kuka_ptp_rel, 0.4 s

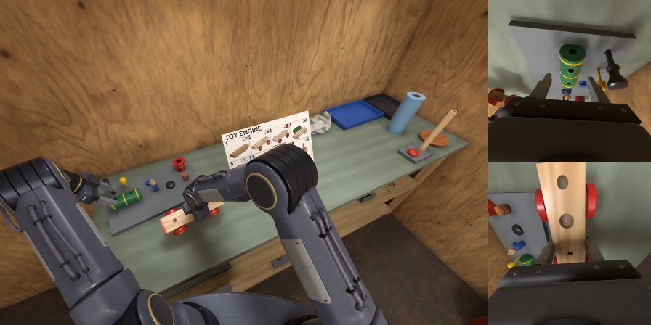R joints -49 65 -4 84 -15 24 109, 430 231 93, 21 31 -93, -73 -58 -36, 56. L joints 41 50 -24 57 37 73 57, 470 570 96, 30 -41 -87, 81 59 0, 70. Torso joints 595. Base. Camera 53 11 770, 69 6 -72, 9 -100 0

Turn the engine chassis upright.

R: PTP_REL {A1 -2.24, A2 7.55, A3 -0.23, A4 -16.89, A5 3.00, A6 24.02, A7 5.41}
R: GRIP(46.0)
